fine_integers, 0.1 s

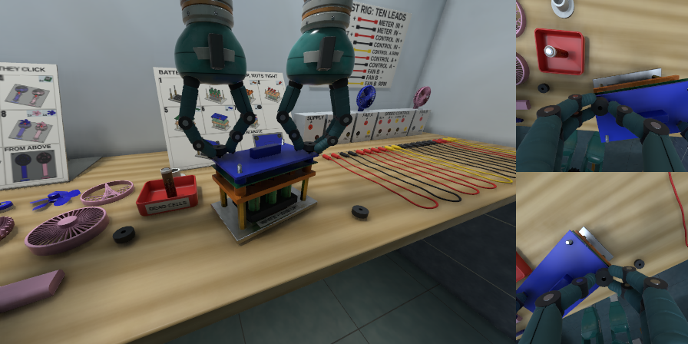R 467 -124 125, 0 0 -100, -23 -97 0, 15, tips 0 -16 145, 12 17 146, -12 15 146. L 464 23 125, 0 0 -100, 27 -96 0, 15, tips 0 16 145, 12 -16 146, -12 -16 146. Head -6 25. Camera 195 -10 202, 90 -9 -42, -10 -99 0
46712,-12403,12547,-31180,3560,54,1486,0,-1601,14493,1152,1677,14579,-1151,1513,14570,46439,2271,12528,-31090,-4218,39,1526,0,1614,14459,1152,-1620,14581,-1151,-1625,14606,-1037,4360

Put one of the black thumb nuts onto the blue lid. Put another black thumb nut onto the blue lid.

46912,-12424,12647,-29188,11506,38,0,0,-568,14082,1151,754,14244,-1152,941,14382,46440,2270,12528,-31099,4108,20,54,0,712,14018,1152,-915,14296,-1152,-792,14323,-1037,4360
